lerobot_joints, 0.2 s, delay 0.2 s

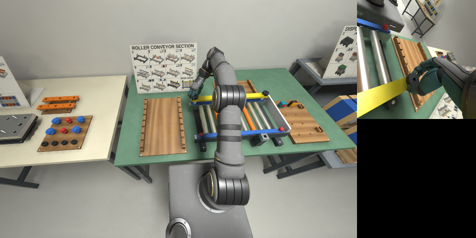R joints 6 51 -2 52 30 101 -131, 522 20 940, 0 0 -100, -54 84 0, 27, tips 12 20 104, 20 59 105, 6 59 105. Torso joints 505. Base. Camera 12 153 1465, 57 -4 -82, -7 -100 0
{"j1.pos": 5.7, "j2.pos": 50.7, "j3.pos": -2.3, "j4.pos": 52.4, "j5.pos": 30.0, "j6.pos": 101.3, "j7.pos": -130.5, "grip.pos": 33, "thumb_x.pos": 12.1, "thumb_y.pos": 19.8, "thumb_z.pos": 104.3, "index_x.pos": 20.2, "index_y.pos": 59.2, "index_z.pos": 105.4, "middle_x.pos": 5.7, "middle_y.pos": 58.7, "middle_z.pos": 105.1, "t1.pos": 504.6, "forward.pos": 0.0, "left.pos": 0.0, "turn_left.pos": 0.0}

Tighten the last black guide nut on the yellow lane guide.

{"j1.pos": 5.4, "j2.pos": 28.0, "j3.pos": -6.8, "j4.pos": 89.5, "j5.pos": 45.1, "j6.pos": 63.7, "j7.pos": -101.1, "grip.pos": 15, "thumb_x.pos": 14.0, "thumb_y.pos": 36.0, "thumb_z.pos": 99.7, "index_x.pos": 18.8, "index_y.pos": 50.7, "index_z.pos": 103.4, "middle_x.pos": 5.3, "middle_y.pos": 50.8, "middle_z.pos": 102.4, "t1.pos": 504.6, "forward.pos": 0.0, "left.pos": 0.1, "turn_left.pos": 0.0}
